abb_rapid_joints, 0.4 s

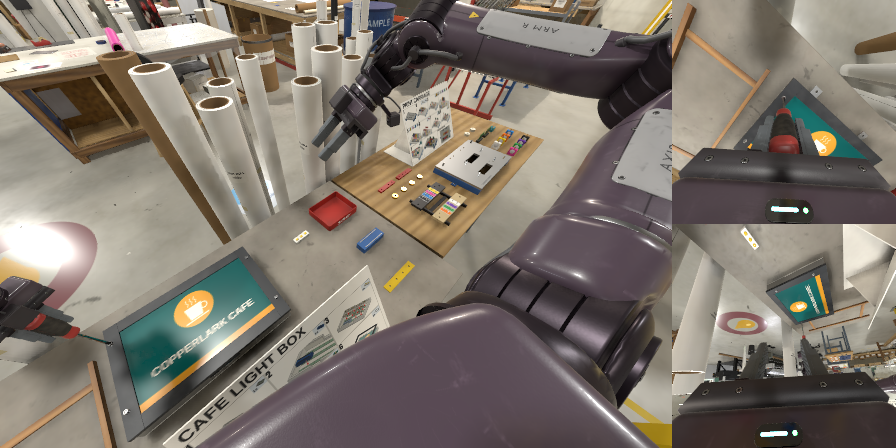R joints -26 116 34 101 -46 53 67, 511 -248 1310, 16 69 -71, -97 23 0, 47. L joints 108 54 -118 80 -78 13 -19, 535 382 1090, 0 0 -100, 72 -70 0, 29. Torso joints 876. Base. Head -32 50. Camera 121 -41 1582, 54 -34 -77, -53 -85 0
T_ROB_R: MoveAbsJ [-26.2,115.6,34.3,100.6,-45.9,53.1,66.6], vmax, fine, tool0;
T_ROB_R: g_MoveTo 46.6;
T_ROB_L: MoveAbsJ [107.6,53.5,-118.2,79.6,-77.9,12.6,-19.1], vmax, fine, tool0;
T_ROB_L: g_MoveTo 29.0;
Set_torso [876.3];
Set_base [0.0,0.0,0.0];
Set_head [-31.9,50.4];

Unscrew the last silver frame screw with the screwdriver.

T_ROB_R: MoveAbsJ [-26.2,115.8,34.5,100.4,-45.9,53.4,66.8], vmax, fine, tool0;
T_ROB_L: MoveAbsJ [108.7,53.0,-120.1,79.6,-77.0,13.5,29.6], vmax, fine, tool0;
T_ROB_L: g_MoveTo 0.3;
Set_torso [873.7];
Set_base [-0.2,0.0,0.0];
